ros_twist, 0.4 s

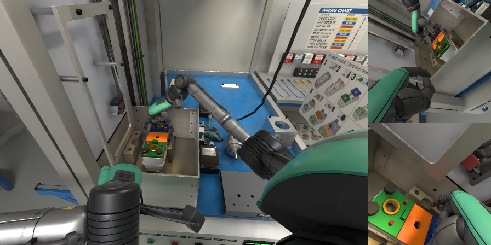R 581 -289 998, 0 0 -100, 63 78 0, 66, tips 15 -9 124, 15 102 125, 6 43 74, -10 40 66, -21 39 59. L 319 -64 1072, 26 24 -93, -83 54 -9, 0, tips 33 -78 95, 29 -110 121, 5 -40 64, -10 -37 59, -22 -38 54. Base. Head -36 36. Camera 83 -51 1437, 65 -47 -60, -58 -81 2

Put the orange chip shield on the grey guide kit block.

right_twist: {linear: {x: 0.007, y: 0.018, z: -0.072}, angular: {x: 0.00, y: 0.00, z: 0.00}}
right_gripper: {position: 0.066}
right_thumb: {thumb_x: 0.000, thumb_y: 0.000, thumb_z: 0.000}
right_index: {index_x: 0.000, index_y: 0.000, index_z: 0.000}
right_middle: {middle_x: 0.000, middle_y: 0.000, middle_z: 0.000}
right_ring: {ring_x: 0.000, ring_y: 0.000, ring_z: 0.000}
right_little: {little_x: 0.000, little_y: 0.000, little_z: 0.000}
left_twist: {linear: {x: 0.000, y: 0.000, z: 0.000}, angular: {x: 0.00, y: 0.00, z: 0.00}}
left_gripper: {position: 0.000}
left_thumb: {thumb_x: 0.000, thumb_y: 0.000, thumb_z: 0.000}
left_index: {index_x: 0.000, index_y: 0.000, index_z: 0.000}
left_middle: {middle_x: 0.000, middle_y: 0.000, middle_z: 0.000}
left_ring: {ring_x: 0.000, ring_y: 0.000, ring_z: 0.000}
left_little: {little_x: 0.000, little_y: 0.000, little_z: 0.000}
cmd_vel: {linear: {x: 0.000, y: 0.000}, angular: {z: 0.000}}
head: {pan: 0.00, tilt: 0.00}
